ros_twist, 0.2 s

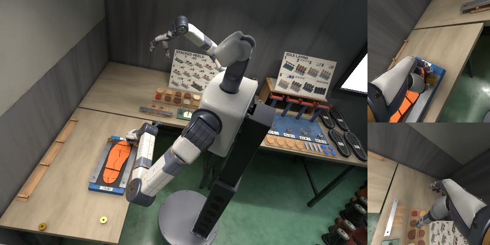R 538 -317 432, 0 0 -100, 100 0 0, 96, tips 15 -12 123, 21 106 124, 4 106 125, -13 107 122, -28 104 102. L 438 61 51, 0 0 -100, -98 21 0, 6, tips 2 -32 125, 27 -60 125, 7 -45 70, -10 -41 62, -22 -41 55. Camera -39 786 1066, 22 -70 -68, -89 -43 16

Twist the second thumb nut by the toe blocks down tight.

right_twist: {linear: {x: 0.000, y: 0.000, z: 0.000}, angular: {x: 0.00, y: 0.00, z: 0.00}}
right_gripper: {position: 0.096}
right_thumb: {thumb_x: 0.000, thumb_y: 0.000, thumb_z: 0.000}
right_index: {index_x: 0.000, index_y: 0.000, index_z: 0.000}
right_middle: {middle_x: 0.000, middle_y: 0.000, middle_z: 0.000}
right_ring: {ring_x: 0.000, ring_y: 0.000, ring_z: 0.000}
right_little: {little_x: 0.000, little_y: 0.000, little_z: 0.000}
left_twist: {linear: {x: 0.000, y: 0.000, z: 0.000}, angular: {x: 0.00, y: 0.00, z: 0.00}}
left_gripper: {position: 0.003}
left_thumb: {thumb_x: -0.043, thumb_y: 0.063, thumb_z: 0.010}
left_index: {index_x: 0.040, index_y: -0.058, index_z: 0.020}
left_middle: {middle_x: 0.000, middle_y: 0.000, middle_z: 0.000}
left_ring: {ring_x: 0.000, ring_y: 0.000, ring_z: 0.000}
left_little: {little_x: 0.000, little_y: 0.000, little_z: 0.000}
